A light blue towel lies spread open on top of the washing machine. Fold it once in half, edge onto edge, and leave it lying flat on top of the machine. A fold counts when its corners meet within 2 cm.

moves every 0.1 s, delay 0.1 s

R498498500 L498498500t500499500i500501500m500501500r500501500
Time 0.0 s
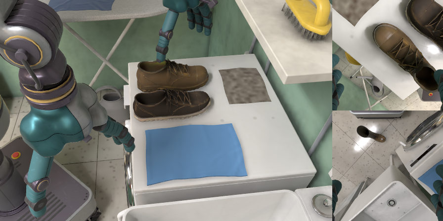C546 R447645344500600500562500579202t500381732i537616735m500616735r463616735e362484342 L509652484500600500438500421202t500620732i537383734m500383734r463383734e431485476

R499498499 L498498497500496500500t500494500i500506500m500506500r500506500
R499498498 L497498492500490500500t500488500i500512500m500512500r500512500
R499499497 L496497482500484499500t500489500i500512500m500512500r500512500
R498499495 L494497473501481499500t500491500i500511500m500511500r500511500
R499498494 L492497463501479500500t500493500i500511500m500511500r500511500
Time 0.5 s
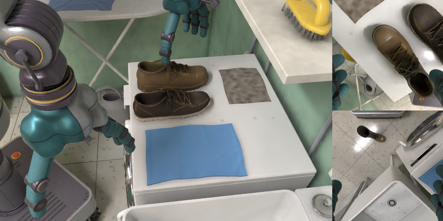C546 R447646343499600500562501579202t500381732i537616735m500616735r463616735e362484342 L508652480501600499452500412183t500608732i537396735m500396735r463396735e430484473

R499498492 L490498455501477500500t500494500i500511500m500511500r500511500
R500498492 L489498448501475500500t500494500i500511500m500511500r500511500
R499499491 L488498442501473500500t500493500i500511500m500511500r500511500
R500498491 L487498437501472500500t500492499i500511500m500511500r500511500
R499498489 L487498434501471500500t500491499i500511500m500511500r500511500
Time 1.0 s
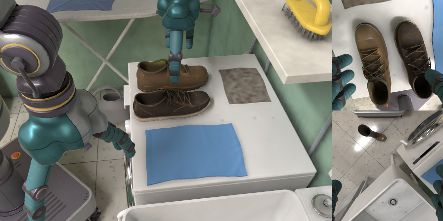C546 R447646339499600500562500579202t500381732i537616735m500616735r463616735e362485340 L504651455501600500496500400156t500598733i537414735m500414735r463414735e429481456

R500498489 L486498432501471500500t500491499i500512500m500512500r500512500
R499499488 L487498432501470500500t500490500i500512500m500512500r500512500
R500499489 L486500432501469500500t500490500i500510500m500510500r500510500
R500498489 L487503434501469500500t500489500i500505500m500505500r500505500e491513444
R500498490 L487507437501469500500t500489500i500503500m500503500r500503500e492517447
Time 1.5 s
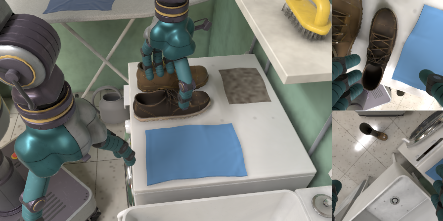C546 R448646333499600500562500579202t500381732i537616735m500616735r463616735e362486337 L497652420499600502550502414125t500584732i537430735m500430735r463430735e424481428

R500498490 L488512441500469500500t500489500
R500498490 L488516446500470500500t500498500i500503500m500503500r500503500
R500498491 L490519453500471500500t500491500i500507500m500507500r500507500
R499498492 L492522462500472499500t500496500i500500499m500500499r500500499e495529456
R499499494 L493524471500473499500t500492500i500502500m500502500r500502500e493532455
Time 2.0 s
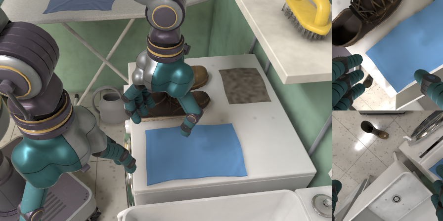C546 R449645328499600500562500579202t500381732i537616735m500616735r463616735e361488335 L492660393497600502589504454109t500573732i537435735m500435735r463435735e419490402

R499498495 L495524481499475499500t500499500i500496500m500496500r500496500e492535456
R499498497 L496524490499476499500i500498500m500498500e493537460
R499498498 L498523498499478499500r500498500e495536467
L499522501500480499500i500499500m500499500e497534473
L499519502500485499500e498531478
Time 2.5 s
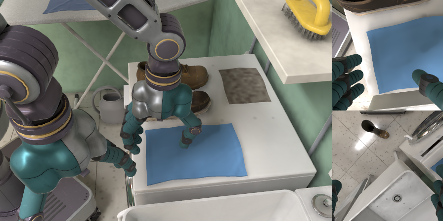C546 R449645326499600500562500579202t500381732i537616735m500616735r463616735e361488334 L491673385496600501600504497109t500570732i537433734m500433734r463433734e414507381

L499516501500489499500e497529480
L499512500499494499500e498523485
R498498499 L499508500
L499503501500500499500
hold
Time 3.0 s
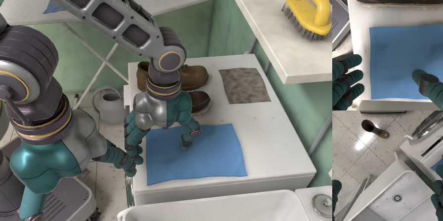C546 R449645326499600500562501579202t500381732i537616735m500616735r463616735e361488334 L491681385496600499599504512109t500570732i537432734m500433734r463433734e413518373

hold
hold
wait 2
R498497501 L498496501
R497497501
hold
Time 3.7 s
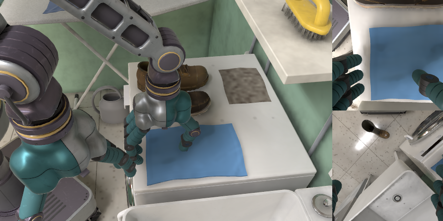C546 R449645326499600500562501579202t500381732i537616735m500616735r463616735e361488334 L491681386496600500599504512109t500570732i537432734m500433734r463433734e412518373

hold
hold
L499499500
L498501500
L498502501
L499503501
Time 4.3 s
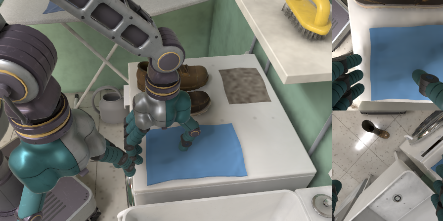C546 R449645326499600500562501579202t500381732i537616735m500616735r463616735e361488334 L490681386496600500599504512109t500570732i537432734m500433734r463433734e412518373

L499503501
L498503500
L498503500
L498503500
L499503500
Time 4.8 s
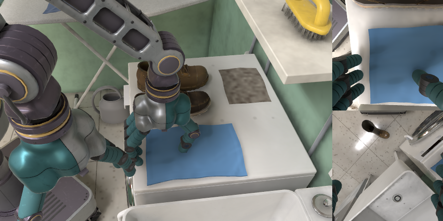C546 R449645326499600500562501579202t500381732i537616735m500616735r463616735e361488334 L491684386496600500599504512109t500570732i537432734m500433734r463433734e413519373

L499503500
L499503500
L498503500
L498498500
Lt500502500
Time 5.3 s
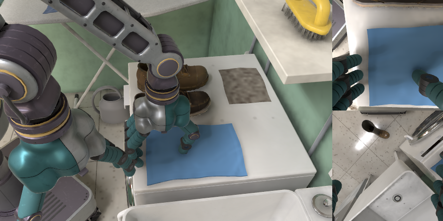C546 R448645326499600500562501579202t500381732i537616735m500616735r463616735e361488334 L491685386498600500599502512108t500569732i537432734m500433734r463433734e414520373

hold
hold
hold
hold
L498498500
L495499500
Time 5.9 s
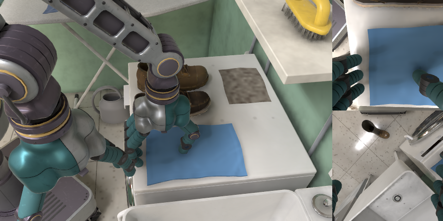C546 R449645326499600500562501579202t500381732i537616735m500616735r463616735e361488334 L491685386497600500599503512110t500570732i537432734m500433734r463433734e414520373

L486499499
L476499497
L470498496
L468498497
L469498496t500499500
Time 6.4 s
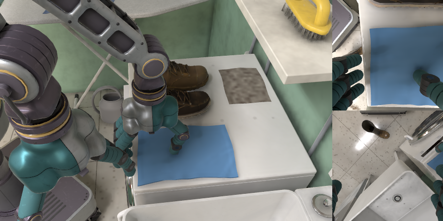C546 R449645326499600500562501579202t500381732i537616735m500616735r463616735e361488334 L481685385498600499599502512111t500572732i537432734m500433734r463433734e410516372

L471498497
L481498497
Lt500498500
hold
hold
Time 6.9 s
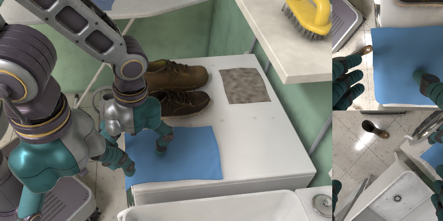C546 R449645326499600500562501579202t500381732i537616735m500616735r463616735e361488334 L472685384498600500599503512110t500571732i537432734m500432734r463433734e405511370

hold
L498495500500500498500t500499501
L497494500501500494500
L495497498501500489500
L494504498502500485500
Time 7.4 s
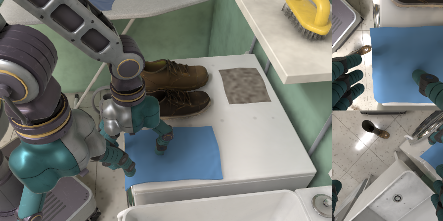C546 R449645326499600500562501579202t500381732i537616735m500616735r463616735e361488334 L472684384502600500599498512109t500570732i537432734m500432734r463433734e403510370

L495508498502500484500t500501499
L497509498501500484500
L493508502502500489500e513492514
L491507507503499493500e485512482
L496503502501500494500e458530454
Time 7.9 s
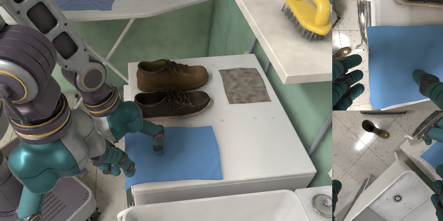C546 R449645327499600500562501579202t500381732i537616735m500616735r463616735e361488333 L471688383526597504596474512110t500571732i537432734m500432734r463432734e404502376

L501501499500501493500e455535453
R498498499 L502501499501501493500
L502503501501500493500e468531470
L507502502501500495500
L513499502
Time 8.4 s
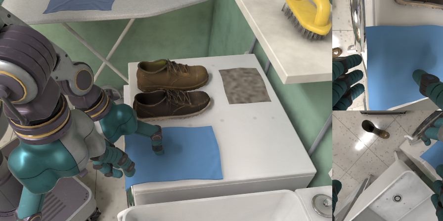C546 R449645326499600500562500579202t500381732i537616735m500616735r463616735e361488333 L472690383536593504593464512110t500571732i537432734m500432734r463432734e384516356

L515497503
L511498503t500497500i500502500m500502500r500502500
L502498503499500504500t500498500i500501500m500501500r500501500e531485523
L499494500499500507500e547469541
L503488498498500507500t500496500i500504500m500504500r500504500e537472536
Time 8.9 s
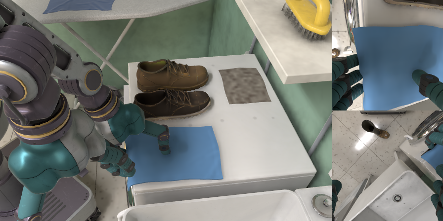C546 R449645326500600500562500579202t500381732i537616735m500616735r463616735e361488334 L477690384534594505593466511108t500569732i537433734m500433734r463433734e390515359

L502485498498500507500t500493500i500507500m500507500r500507500e516486517
L496489501498500508500t500499500i500501500m500501500r500501500e503499503
R498498500 L495489502499500508500t500498500i500501500m500501500r500501500e497505495
R498498500 L497490503500499505500t500498500i500502500m500502500r500502500e496505495
L497490502t500492500i500508500m500508500r500508500e495502496
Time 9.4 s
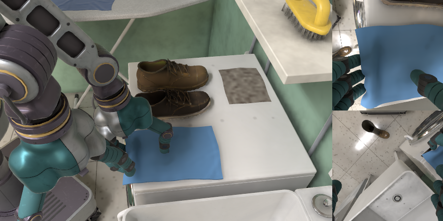C546 R448645326499600500562501579202t500381732i537616735m500616735r463616735e361488334 L476685384521598502597478511100t500565732i537437734m500437734r463437734e397507368

L496493500t500488500i500512500m500512500r500512500e495502496
L496495500500500500500t500488500i500512500m500512500r500512500e497503496
L496498499t500488500i500512500m500512500r500512500e498504496
L495499500t500499500i500501500m500501500r500501500e498504496
L494499500t500499500i500501500m500501500r500501500
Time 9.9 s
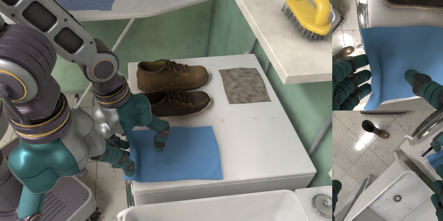C546 R448645326499600500562501579202t500381732i537616735m500616735r463616735e361488334 L475683384520598503597479512070t500551732i537452735m500452735r463452735e395506367

L494499500t500496500i500504500m500504500r500504500
L494500500t500490500i500511500m500511500r500511500
L494500500t500488500i500512500m500512500r500512500
L494499500t500488500i500512500m500512500r500512500
L494499499t500499500i500501500m500501500r500501500
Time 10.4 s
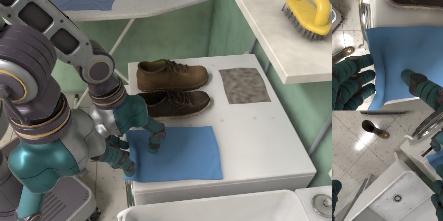C546 R448645326499600500562501579202t500381732i537616735m500616735r463616735e361488334 L473683383521598503597479512052t500543732i537462735m500462735r463462735e395505367

L494499500t500499500i500501500m500501500r500501500
L494500500t500496500i500504500m500504500r500504500
L495499500t500489500i500511500m500511500r500511500
L494499500t500488500i500512500m500512500r500512500
L494499500t500488500i500512500m500512500r500512500
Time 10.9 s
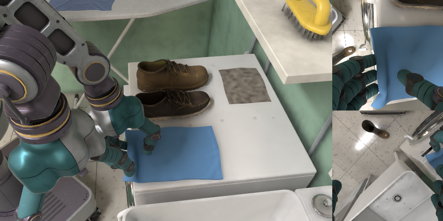C546 R448645326499600500562501579202t500381732i537616735m500616735r463616735e361488334 L471684383521598503597479512035t500534732i537471735m500471735r463471735e394504368

L494500500t500495500i500506500m500505500r500506500
L493500500t500495500i500506500m500506500r500506500
L493500500t500495500i500506500m500505500r500506500
L495499500m500506500r500506500
Lt500495500i500506500m500506500r500506500
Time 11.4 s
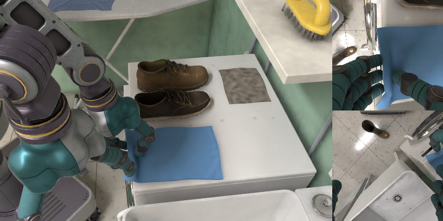C546 R448645326499600500562501579202t500381732i537616735m500616735r463616735e361488334 L468684383521598503597479512014t500524732i537482735m500482735r463482735e394503368

Lt500495500i500506500m500506500r500506500
Lt500495500i500506500m500506500r500506500
L499499501t500495500i500506500m500506500r500506500
Lt500495500i500506500m500506500r500506500
Lt500494499i500505499m500507499r500505499
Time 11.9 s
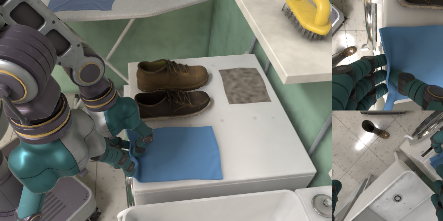C546 R448645326499600500562501579202t500381732i537616735m500616735r463616735e361488334 L468684383520598503597479512002t500519733i537491735m500489736r463491735e394503368

Lt500497498i500502499m500504498r500502499
Lt500495498i500501499m500505498r500501499
hold
L501496500
L505491501500500502500
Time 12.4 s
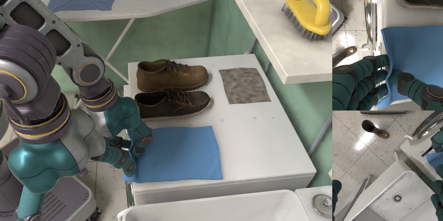C546 R448645326499600500562501579202t500381732i537616735m500616735r463616735e361488334 L468684383520598503597479512001t500518733i537494734m500489736r463494734e394503368

L510486501499501504500
L515483502499501505500
L521483502499501505500
L526486503500501505500
L530491503500501506500
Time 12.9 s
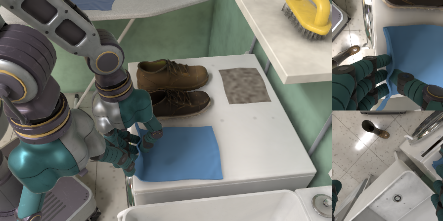C546 R448645326500600500562500579202t500381732i537616735m500616735r463616735e361488334 L475678383513599501599487511001t500518733i537494734m500488736r463494734e394504367

L533497503499502507500
L535500504499502507500
L536502504499502506500
L536503503499502504500
L535504502
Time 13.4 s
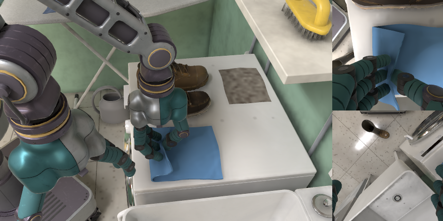C546 R449645326500600500562500579202t500381732i537616735m500616735r463616735e361487334 L492677385500600501600500507001t500518733i537494734m500488736r463494734e407515369

L534504503499501500500
L533504502499502499500
L533503502
L533504502498501498500
L532503503
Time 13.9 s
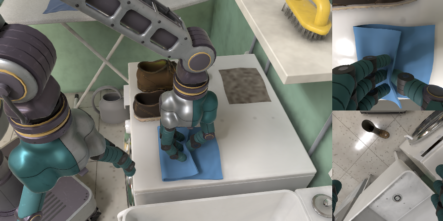C546 R449645326500600500562500579202t500381732i537616735m500616735r463616735e361487334 L510680386498600501600502505001t500518733i537494734m500488736r463494734e420527375

L525502502499501498500e514520507
L516500500
L506498499
hold
L498498500
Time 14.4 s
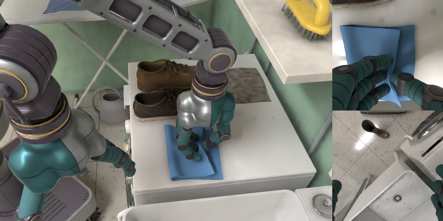C546 R449645326500600500562501579202t500381732i537616735m500616735r463616735e361487334 L520681387499600501600501504001t500518733i537494734m500488736r463494734e426534379

hold
hold
L508499500500500499500
L516499501e511519505
L518500502e511524504
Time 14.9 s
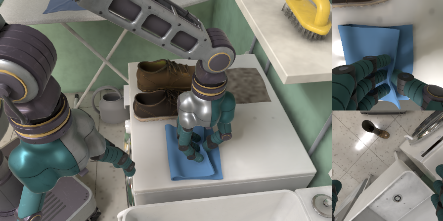C546 R448645326499600500562501579202t500381732i537616735m500616735r463616735e361488334 L522682387500600500600500504001t500518733i537494734m500488736r463494734e426534379

L513500501e508521502
L506499501e505513501
Le502507500
L498498500
hold
